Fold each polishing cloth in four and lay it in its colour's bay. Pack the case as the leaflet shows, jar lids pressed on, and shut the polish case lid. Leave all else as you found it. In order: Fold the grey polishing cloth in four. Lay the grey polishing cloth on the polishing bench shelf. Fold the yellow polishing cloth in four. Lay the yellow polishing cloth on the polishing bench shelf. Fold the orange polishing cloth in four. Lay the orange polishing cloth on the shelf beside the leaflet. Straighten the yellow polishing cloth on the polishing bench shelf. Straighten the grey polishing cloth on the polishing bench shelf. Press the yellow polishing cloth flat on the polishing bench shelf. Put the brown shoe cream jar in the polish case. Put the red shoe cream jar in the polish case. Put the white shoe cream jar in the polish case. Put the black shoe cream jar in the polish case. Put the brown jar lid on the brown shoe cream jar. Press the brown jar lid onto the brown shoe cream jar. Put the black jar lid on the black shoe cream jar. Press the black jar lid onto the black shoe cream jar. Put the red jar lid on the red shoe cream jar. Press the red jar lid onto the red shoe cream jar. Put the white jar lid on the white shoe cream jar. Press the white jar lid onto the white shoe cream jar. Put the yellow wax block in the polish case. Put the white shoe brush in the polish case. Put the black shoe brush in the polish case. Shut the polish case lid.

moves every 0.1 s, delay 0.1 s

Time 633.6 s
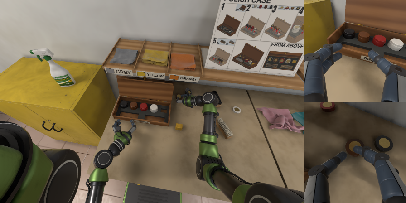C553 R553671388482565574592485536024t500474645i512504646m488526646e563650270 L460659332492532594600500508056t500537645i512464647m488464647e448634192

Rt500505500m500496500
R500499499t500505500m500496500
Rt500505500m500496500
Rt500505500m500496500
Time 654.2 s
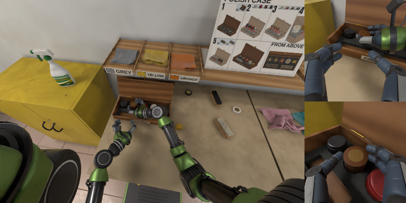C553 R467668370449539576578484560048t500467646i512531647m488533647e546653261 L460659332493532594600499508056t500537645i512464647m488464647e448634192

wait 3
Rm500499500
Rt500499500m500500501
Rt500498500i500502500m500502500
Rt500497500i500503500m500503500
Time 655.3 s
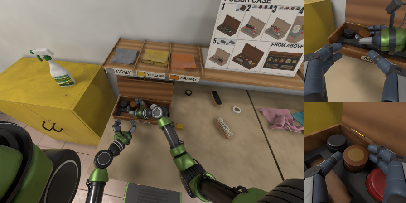C553 R467668370449540576578484560057t500462646i512536647m488538647e546653261 L460659332493532594600499508056t500537645i512464647m488464647e448634192

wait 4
R501496499
R501492499
R501490499
R500489499
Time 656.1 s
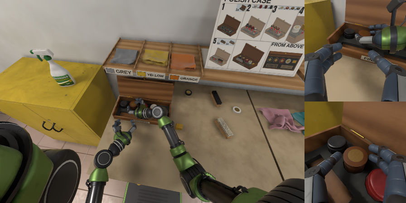C553 R468667370449539576578484560058t500462646i512537647m488537646e546653261 L460659332493532594600499508056t500537645i512464647m488464647e448634192

R500489499
R500489499
R500492499
hold
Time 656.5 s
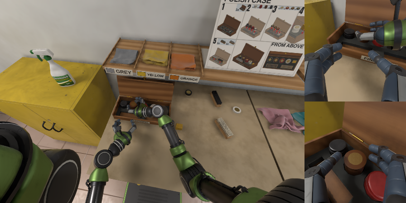C553 R467664370449540576578484560058t500462646i512537647m488537646e546653261 L460659332493532594600499508056t500537645i512464647m488464647e448634192

hold
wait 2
R500499499t500505500i500495500m500495501
R499499499
R498498498t500505500i500495500
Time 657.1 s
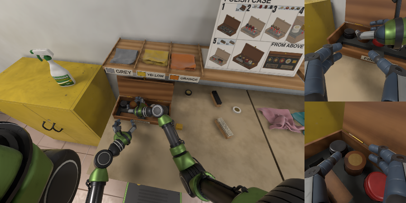C553 R467663370449540576578484560057t500462646i512536647m488536646e545653261 L460659332493532594600499508056t500537645i512464647m488464647e448634192

R497498498t500505500i500495500m500495500
R496498497t500505500i500495500m500495500
R496498497t500506500i500495500m500494500
Rt500506500i500495500m500494500
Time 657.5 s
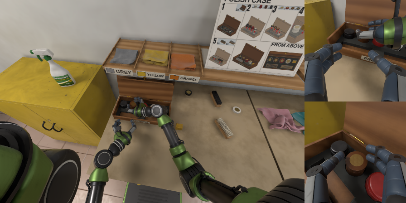C553 R466663370449540576578484560044t500469646i512530647m488530647e545653261 L460659332492532594600499508056t500537645i512464647m488464647e448634192

R498499498t500506500i500495500m500494500
Rt500506500i500495500m500494500
R499501499t500506500i500495500m500494500
R500502499t500506500i500495500m500494500
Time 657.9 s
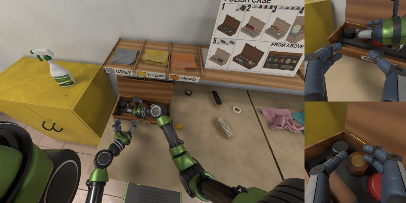C553 R466662369449540576578484560031t500476646i512525647m488524647e545653261 L460659332493532594600499508056t500537645i512464647m488464647e448634192

R500503499t500506500i500495500m500494500
R500504499t500506500i500495500m500494500
R500505499t500506500i500495500m500494500
R500505499t500506500i500495500m500494500
